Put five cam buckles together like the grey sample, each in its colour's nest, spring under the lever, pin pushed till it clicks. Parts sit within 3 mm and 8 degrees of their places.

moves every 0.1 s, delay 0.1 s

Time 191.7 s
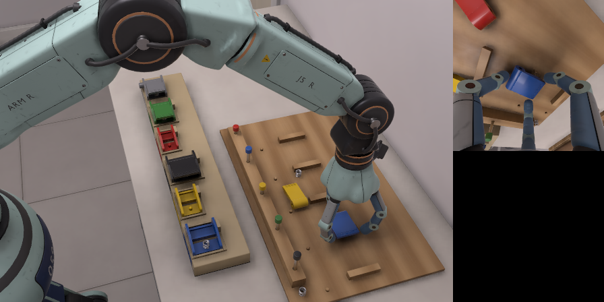C546 R553691386503599487527486405064t500455647i533519647m468519647e476585386

R500502500
hold
hold
R500500500
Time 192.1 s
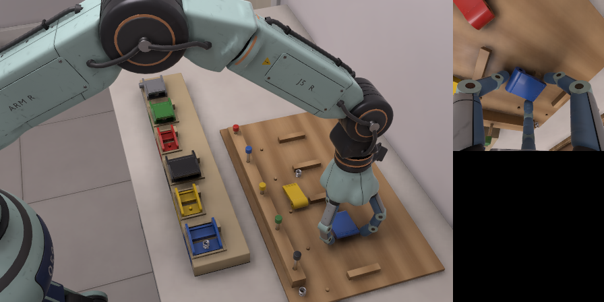C546 R553691386504599487527486405064t500455647i533519647m468519647e476585386

hold
Rt500504500i497498500m502499500
hold
Rt500504500m502499500
Rt500504500i497498500m502499500
Rt500504500m502499500
Rm502499500
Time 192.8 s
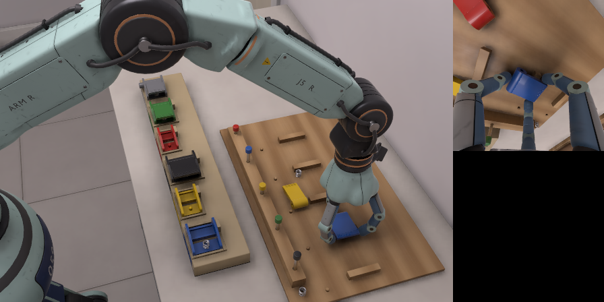C546 R553691386504599487527486405056t500460647i529517647m470517647e476585386

Rm502499500
Rt500502500m502499500
Rt500503500i499499499m503498500
hold
Rt500503499i498499499m503498499
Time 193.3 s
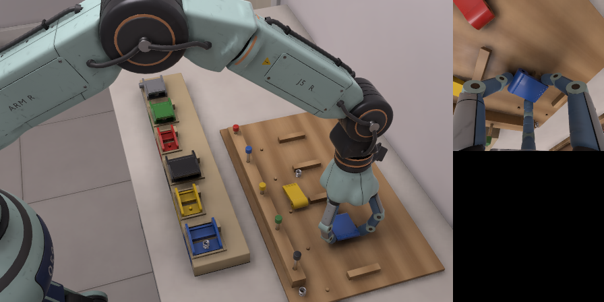C546 R553691386504599487527486405053t500463647i529516647m471516647e476585386

Rt500502499
Rt500501499i497499500
Rt500501500i498499500
Rt500505499i494497498m506497498
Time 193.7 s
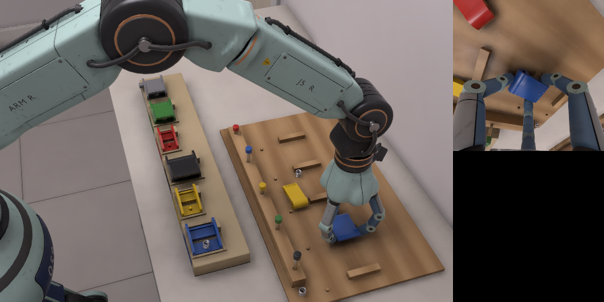C546 R553691386504599487527486405052t500463646i529516647m472516647e476585386

Rt500506499i493496498m507496498
hold
hold
R500499500
R500497500
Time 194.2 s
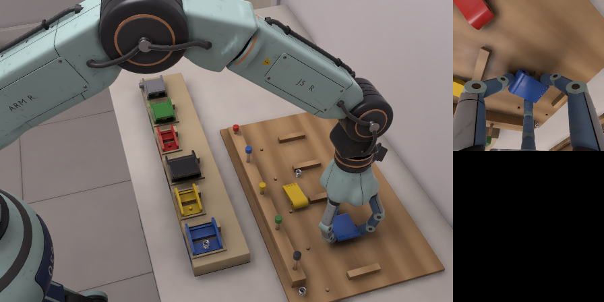C546 R553691386504599487527486405050t500465646i528516646m473515646e476585386

R500494500
R499491500
R498489500
R497486499
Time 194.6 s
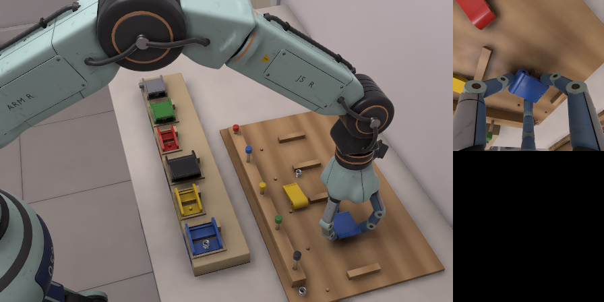C546 R552688386504599487527486405050t500465646i528516646m473515646e475583385

R493479499
R488473498
R483471497
R479472496
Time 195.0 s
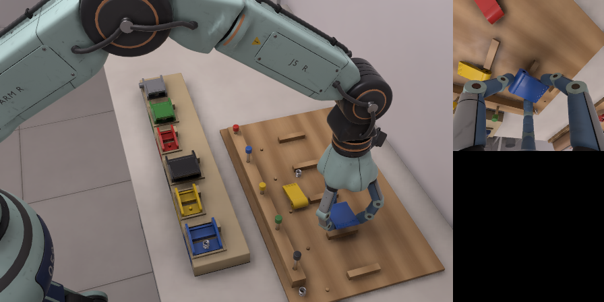C546 R549679385504599487527486405050t500465646i528516646m473515646e469574385

R473478495500499500500
R468486495
R463494495
R459499495
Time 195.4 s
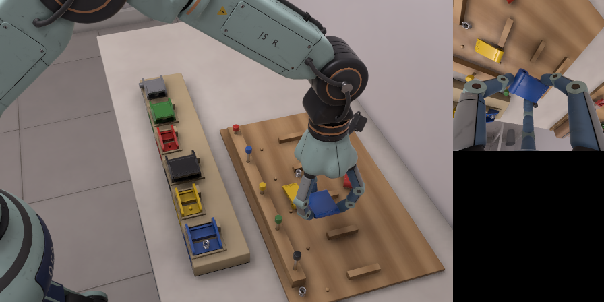C546 R536671383505599487528486405050t500465646i528516646m473515646e458563383

R458500494
R459500494
R459501494500499500500
R460501494m507498498
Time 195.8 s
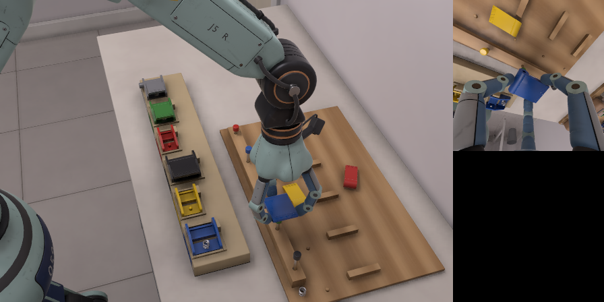C546 R518671381505599487528486405050t500465646i528516646m473515646e446553382

R460500495
R461501496
R465507496
R470513495
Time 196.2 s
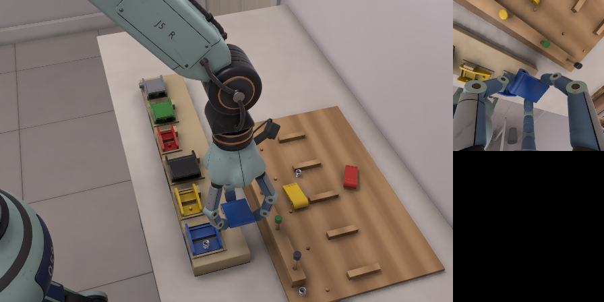C546 R501672378506599487529486405050t500465646i528515647m473516646e436548381

R477516495500499501500
R485515497
R492511498
R497506500
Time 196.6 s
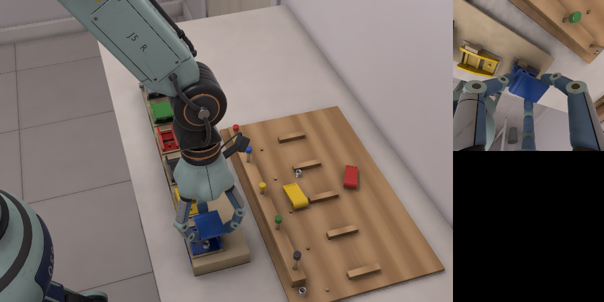C546 R492678377505599487530486406050t500465646i528515647m473516646e436548380

hold
Ri493498498
R501500500
hold
hold
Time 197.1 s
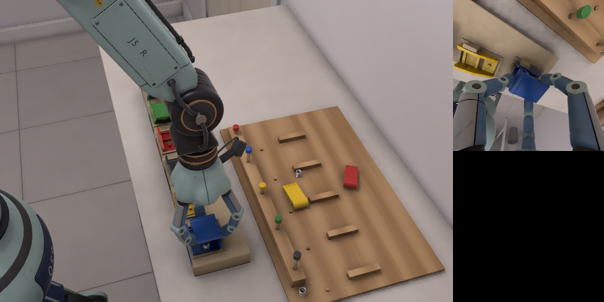C546 R492679377505599487530486406050t500465646i528516647m473516646e437548380

hold
R498500499500501500500
R496500498501501500500
hold
R498500499
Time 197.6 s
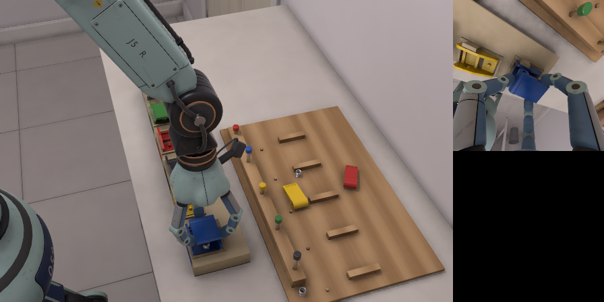C546 R491679376505599488529487405050t500465646i528516647m473516646e436548380

hold
hold
R500500500
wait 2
R501500501499500499500
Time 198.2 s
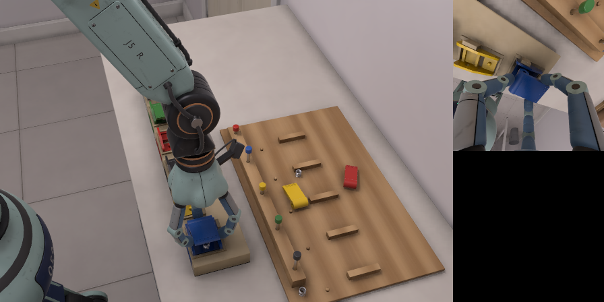C546 R491680376505599488529487405050t500465646i528516647m473516646e436548380

hold
R500501500
R500502500500501500500
R500501500
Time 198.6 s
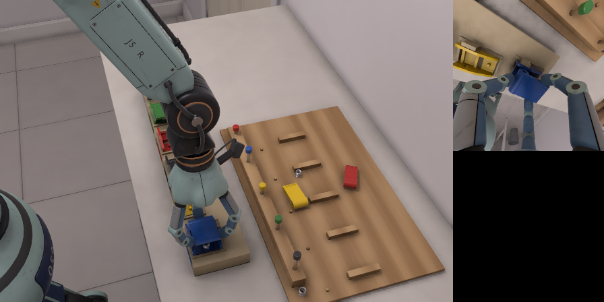C546 R491680376505599487528486405050t500465646i528516647m473516646e436548380

hold
hold
R500500500500499501500
R500501500
R499502500
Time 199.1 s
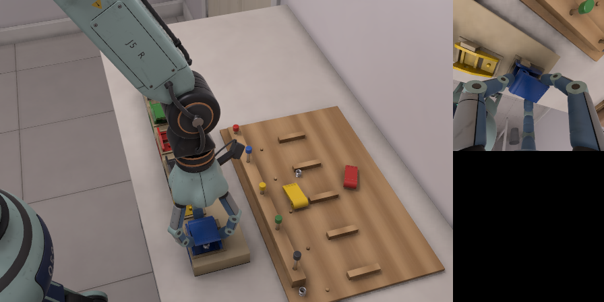C546 R491680376505599487529486405050t500465646i528516647m473516646e437548380

R499503500
R500503500
R500504500i492497497m506497499
R500505500
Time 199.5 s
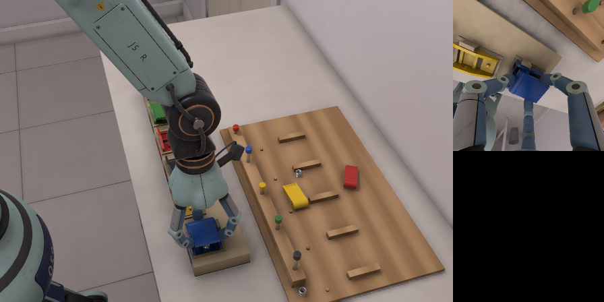C546 R491681376505599487529486405050t500465646i528516647m473516646e438549380

R500505501
R500505501
R500504500
Ri494497498m508498498
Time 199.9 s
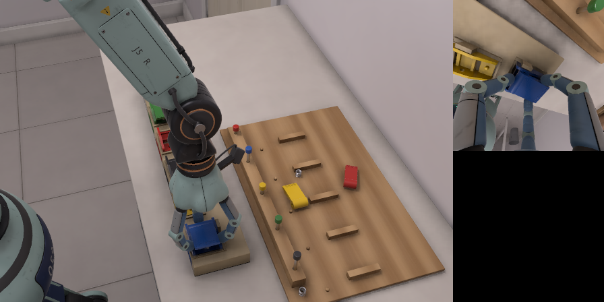C546 R491684376505599487529486405050t500465646i527516646m472515647e440550381

R500501500
hold
hold
R500500500
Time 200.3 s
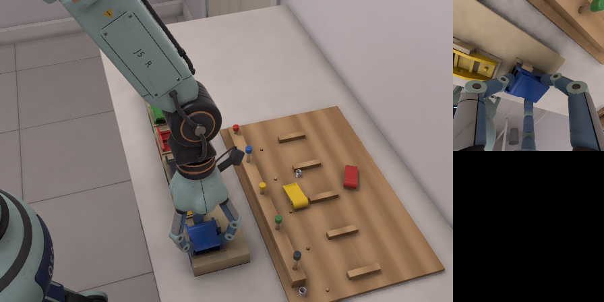C546 R491684376505599487529486405050t500465647i528516646m473516647e440550381

hold
Rt500503500i495498499m506498499
Rt500501500i498499500m502499500
Rt500499500i501501500m499501500
Rt500497500i503501500m497502500
Rt500495500i504502500m496503500
Rt500496500i505503500m493504499
Rm495503499
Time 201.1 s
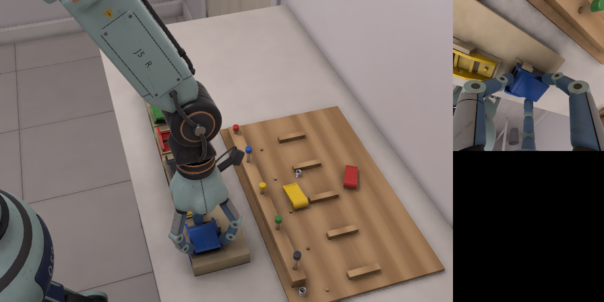C546 R491684376505599487529486405058t500461647i531518646m469518647e440550381

hold
Rm499500500
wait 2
R500498500
R500494500
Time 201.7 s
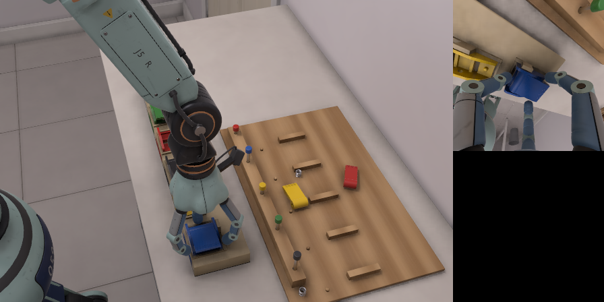C546 R491684376505599487529486405064t500460647i534520646m465520647e440550381

R499489499
R499486499
R500491500
hold
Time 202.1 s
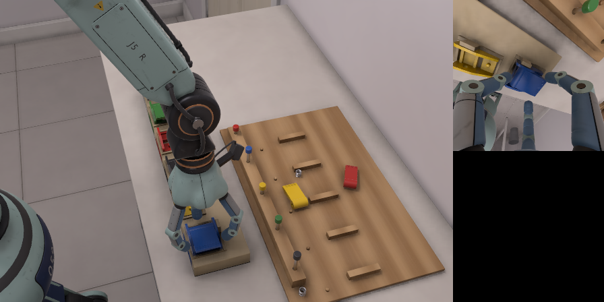C546 R491680376505599487529486405064t500460647i534520646m465520647e436548380

hold
hold
R501497499501499500500t500506500i495497500m505497500
R503494498501497500500t500512500i490494500m510494500
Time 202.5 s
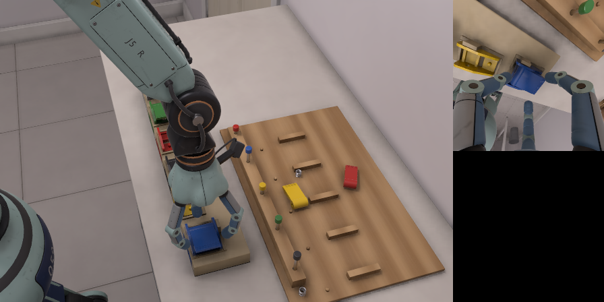C546 R491679376505599487529486405064t500460647i534520646m465520647e436547380

R508491495501494500500t500512500i490494500m510494500
R513490493501491501500t500512500i490494500m511494500
R518492490501487501500t500512500i490494500m511494500
R522494488501484501500t500502499i498499499m502499499
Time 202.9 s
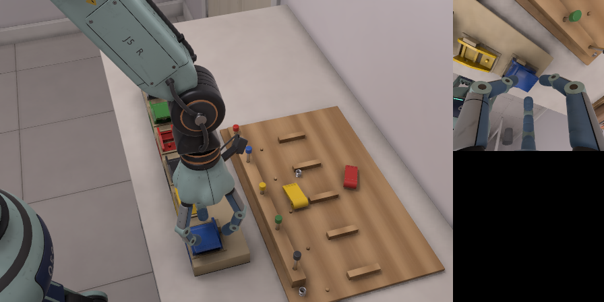C546 R495675374505599490540488409035t500476647i523513647m477513647e436547379

R523497487502483501500t500505498i493496497m506496497
R524499487502482501500t500501500i499500500m502499500
R523500487502482501500t500505499i495497499m506497499
R523500487502483501500t500507498i493496497m508496497
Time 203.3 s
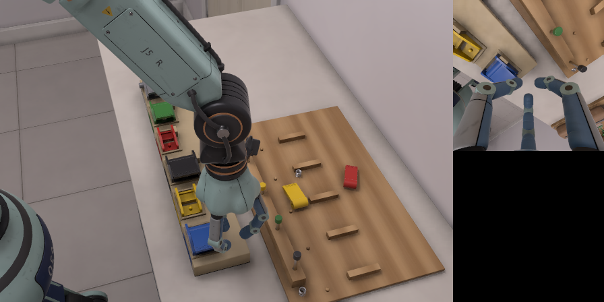C546 R505674368505600494562492422024t500481646i517510645m483510646e442550376

R523500487501483501500t500501501i498499501m502499501
R524499488501482501500t500499501i501500501m499500501
R523499488501482502500t500502499i497498499m503498499
R523500488501482502500t500499501i501501501m499501501
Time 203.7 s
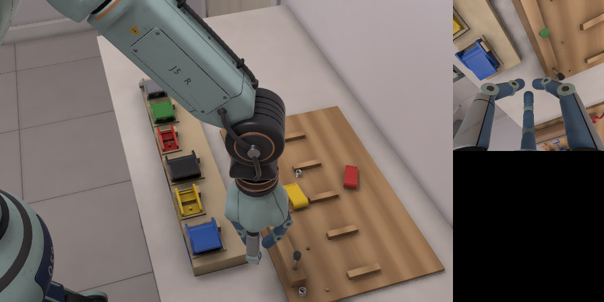C546 R516674363504600498581495441017t500483646i514508645m486508646e449555373

R523501487501483501500
R522502487501483501500
R522507488501484502500
R521512489500485502500
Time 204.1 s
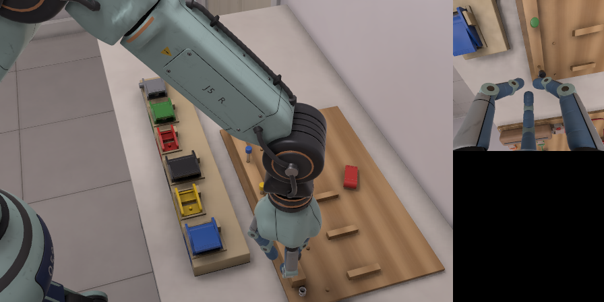C546 R525675358502600500593499464019t500483647i515509646m486509646e457561369

R516519491500488501500
R511522494500491500500
R506520497500495500500
R502516499
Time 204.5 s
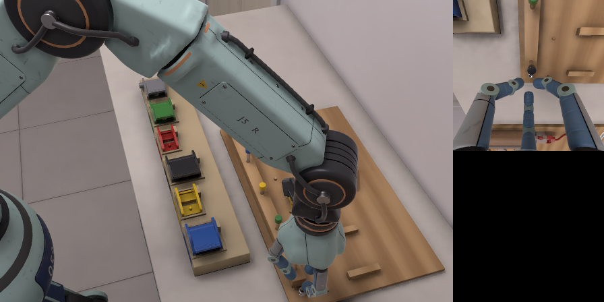C546 R532684354499600501598501481019t500482647i515509646m485509646e464569367

R500511500
R500506501
R500502501
hold
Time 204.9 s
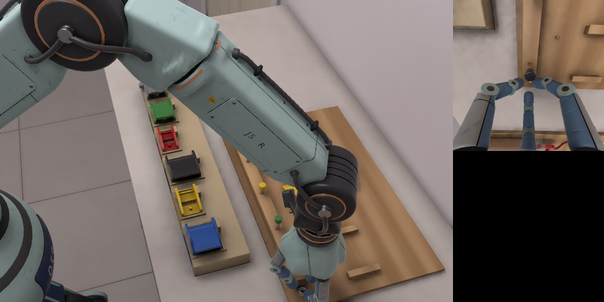C546 R532687354499600501598501481019t500482647i515509646m485509646e466570367

hold
R501502500500499500500
R502504500500499499500
R502506500
